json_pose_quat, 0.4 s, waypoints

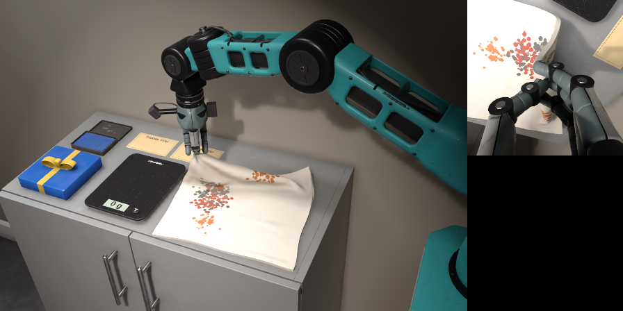R 663 -119 933, 0 -1 -100, 48 -88 1, 0, tips 0 -3 120, 19 -4 121, 0 5 125, -19 -4 121. Camera 138 711 1622, 37 -72 -59, -90 -42 -6
{"arm": {"position": [0.663, -0.119, 0.933], "rotation": [0.003, 0.968, 0.250, 0.000], "gripper": 0.000, "thumb": [0.000, -0.003, 0.120], "index": [0.019, -0.004, 0.121], "middle": [0.000, 0.005, 0.125], "ring": [-0.019, -0.004, 0.121]}}

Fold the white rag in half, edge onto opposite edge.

{"arm": {"position": [0.667, -0.095, 0.922], "rotation": [0.005, 0.990, 0.143, 0.003], "thumb": [0.000, 0.002, 0.118], "middle": [0.000, -0.004, 0.121]}}
